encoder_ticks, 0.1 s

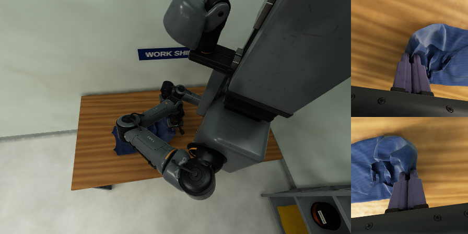R joints -15 -1 -2 116 -8 -101 -118, 341 -216 246, 0 0 -100, -79 -61 0, 5. L joints 71 -11 -118 99 -69 -22 148, 220 -79 245, 0 0 -100, 79 62 0, 5. Torso joints 710. Base. Camera 118 336 1271, 11 -43 -89, -91 -40 8
1875,2038,2020,3366,1957,901,709,5,2858,1924,706,3170,1265,1797,3734,5,710,0,0,2048

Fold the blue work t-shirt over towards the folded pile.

1852,2038,2034,3360,1953,932,700,0,2833,1904,692,3141,1275,1785,3728,7,710,0,0,2048
